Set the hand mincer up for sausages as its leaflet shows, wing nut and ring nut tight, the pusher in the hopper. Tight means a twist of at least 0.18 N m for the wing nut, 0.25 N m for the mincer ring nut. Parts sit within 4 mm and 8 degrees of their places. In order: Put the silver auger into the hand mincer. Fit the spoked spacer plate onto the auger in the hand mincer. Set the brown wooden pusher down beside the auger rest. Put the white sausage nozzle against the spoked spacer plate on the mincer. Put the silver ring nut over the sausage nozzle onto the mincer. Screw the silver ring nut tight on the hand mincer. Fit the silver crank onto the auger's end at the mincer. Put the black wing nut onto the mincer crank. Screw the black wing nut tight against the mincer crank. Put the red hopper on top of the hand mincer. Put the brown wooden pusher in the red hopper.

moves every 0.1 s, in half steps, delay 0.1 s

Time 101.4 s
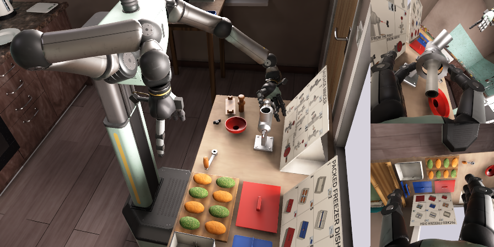C542 R472668432500600500525500597126t500425645i523574647m500574647r477574647e397595437 L568750548472500404426436522061t500540645i523422645m500462646r477416643e525696639

L496498493
L496498493
L494498493
L495498495
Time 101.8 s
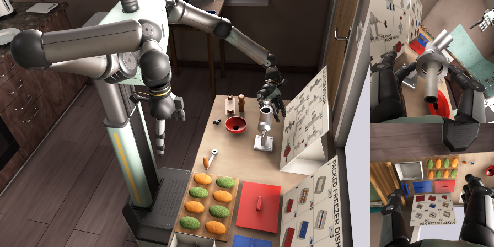C542 R472668432500600500525500597126t500425645i523574647m500574647r477574647e397595437 L568749546472500404426436522061t500540645i523422645m500462646r477416643e525697639

L498498499t500477495m500532491
hold
hold
L498498501493500483500
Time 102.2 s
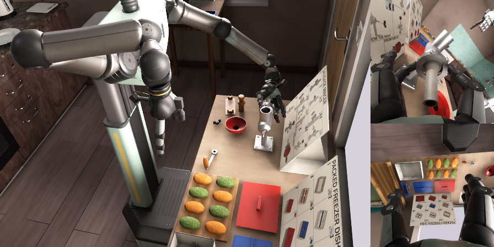C542 R472668432500600500525500597126t500425645i523574647m500574647r477574647e397595437 L568749546472500404426436521060t500540645i523422645m500463646r477416643e524697639

L499498502487500460500
L501496502481500437500
L500496500477500419500
L501496502471500406500
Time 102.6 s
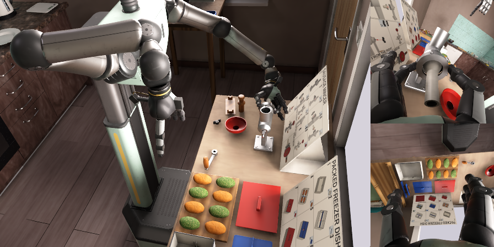C542 R471668432500600500525500597126t500425645i523574647m500574647r477574647e397595437 L567749545473501404408469526060t500541645i523422645m500463646r477416643e524697641

L501496502469500399500
L500496500468500395500
L500496500470502394500
L501494502469502392500
